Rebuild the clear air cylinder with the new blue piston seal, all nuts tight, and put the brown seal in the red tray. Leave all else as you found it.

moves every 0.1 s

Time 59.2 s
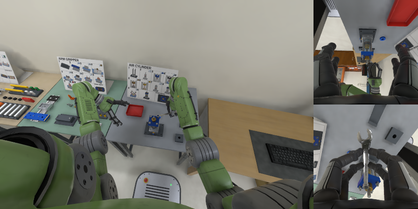C554 R528661351500600500526500403008t519489645i518513646m482511645r482489645e543612276 L447654345564576490515500599127t518574647i518426647m482426647r482574647e440608281

R502495479500514500500
R502497476500517500500
R502499475500518500500
R502499476499518500500
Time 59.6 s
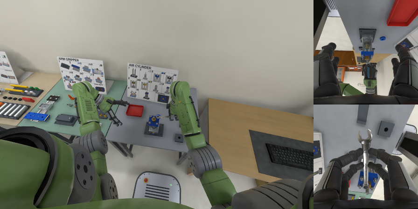C554 R528659342500600501504501400008t519489645i518513646m482511645r482489645e545615268 L447654345564576490515500599127t518574647i518426647m482426647r482574647e440608282

R501500477499517500500
R499499477499517500500
R497500477499518500500
R495500478500518500500
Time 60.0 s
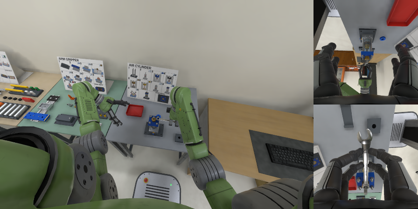C554 R528659334500600500482500402008t519489645i518513646m482511645r482489645e546618260 L447654345564576490515500599127t518574647i518426647m482426647r482574647e440608282

R493501478500517500500
R492501478499517500500
R492500479499518501500e502501485
R492500480500517501500e502499485
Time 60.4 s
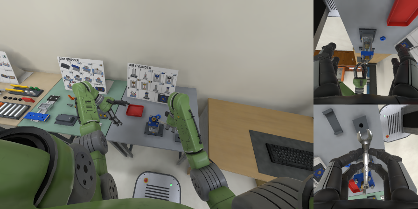C554 R525660325500600500458500409008t519489645i518513646m482511645r482489645e546620253 L447654345564576490515500599127t518574647i518426647m482426647r482574647e440608282

R493502481500515500500e502500486
R494505483499513500500e502503489
R496505489499509500500e501504493
R498505494e501503497
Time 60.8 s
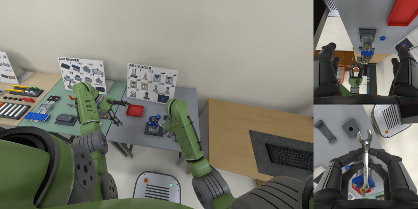C554 R521662318500600500439500421008t519489645i518513646m482511645r482489645e547621249 L447654346564576490515500599127t518574647i518426647m482426647r482574647e440609282

R500503497500501500500
hold
hold
R500501499t499531481r500546463
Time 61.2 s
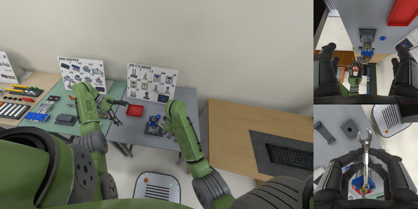C554 R521662318500600500438500422008t519489645i518513646m482511645r482489645e547621248 L447654345564576490515500599127t518574647i518426647m482426647r482574647e440609282

R500502500
R500502500
R501502500
R501502499
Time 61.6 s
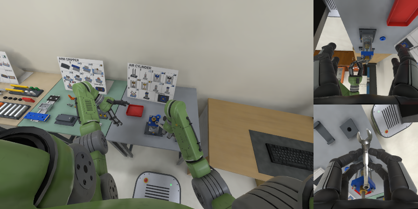C554 R521663318500600500438500422008t518489646i518512646m482511645r482489645e547622248 L447654345564576490515500599127t518574647i518426647m482426647r482574647e440609282

R501502499
R501502499
R500502499
R500501499
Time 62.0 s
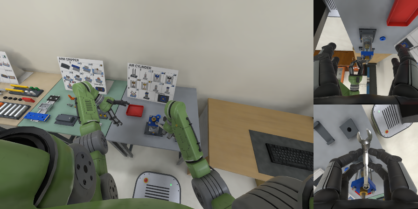C554 R521665318500600500438500422008t518489646i518512646m482511645r482489645e547623248 L447654346564576490515500599127t518574647i518426647m482426647r482574647e440609282

R500501499
R501502499
R501503499
hold
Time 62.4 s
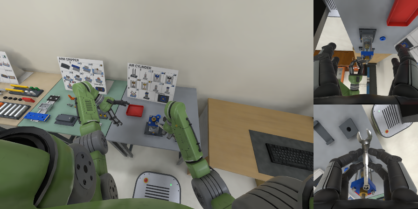C554 R521666318499600500438500422008t518488646i518512646m482511645r482489645e547623248 L447654346564576490515500599127t518574647i518426647m482426647r482574647e440609282

R501502498
hold
hold
hold
hold
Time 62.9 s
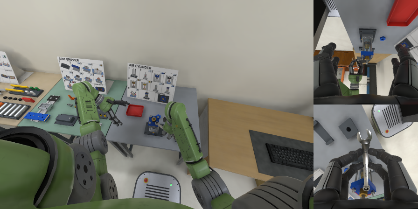C554 R521666318499600501438500422008t518488646i518512646m482511645r482489645e547624248 L447654346564576490515500599127t518574647i518426647m482426647r482574647e440609282

R501500499
hold
R500499500
R500499500
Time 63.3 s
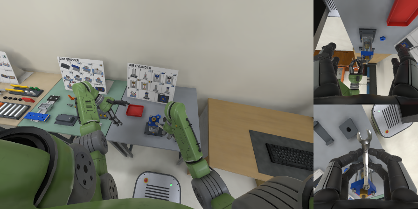C554 R521666318500600500438500422008t518489646i518512646m482511645r482489645e547624248 L447654346564576490515500599127t518574647i518426647m482426647r482574647e440609282

hold
hold
R502499502500497500500
R504499504500493500500
R505499506500491500500
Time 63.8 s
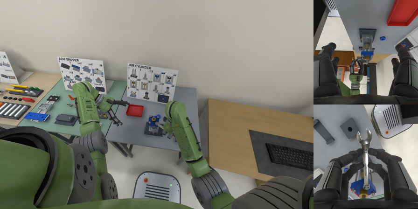C554 R522666319500600500442500419008t518488646i518512646m482511645r482489645e547623249 L447654346564576490515500599127t518574647i518426647m482426647r482574647e440609282

R505499506500490500500
R505499506501490500500
R504499506501491500500
R504499506500491500500
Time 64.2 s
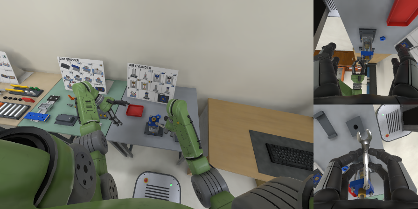C554 R524666322500600500453500412008t518488646i518512646m482511645r482489645e547622250 L447654346564576490515500599127t518574647i518426647m482426647r482574647e440609282

R504499506500491500500
R504499506500491500500
R504499507501491501500
R503499507501491501500
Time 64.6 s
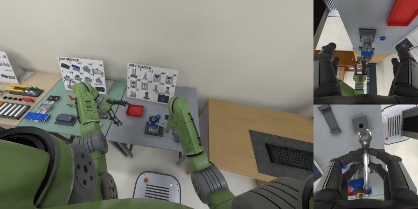C554 R525666325500600500464500407008t518488646i518512646m482511645r482489645e547621253 L447654345564576490515500599127t518574647i518426647m482426647r482574647e440609282

R503499506501491500500
R503499506500491500500
R503499507500491500500
R502499508500490500500
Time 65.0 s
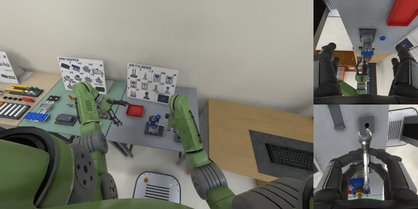C554 R526666328499600500478500402008t518488646i518512646m482511645r482489645e546620255 L447654345564576490515500599127t518574647i518426647m482426647r482574647e440609282

R502499507501490500500
R502499507501491500500
R501499506501491500500
R501499507500491500500
